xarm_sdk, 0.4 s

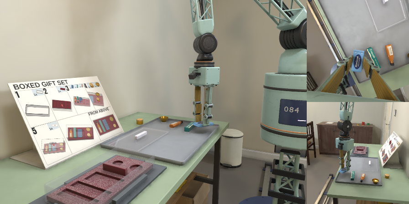R 324 -369 68, 0 -1 -100, -52 -86 0, 44. Base. Camera 1323 -53 328, -85 -49 -17, -50 87 -1
arm.set_servo_cartesian([324.0, -369.4, 67.7, 179.9, -0.4, -31.2])
arm.set_gripper_position(211)
base.move(0.0, 0.0, 0.0)

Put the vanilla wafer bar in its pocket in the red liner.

arm.set_servo_cartesian([405.3, -382.1, 107.6, 180.0, 0.0, -36.3])
arm.set_gripper_position(158)
base.move(0.1, 0.0, 0.0)
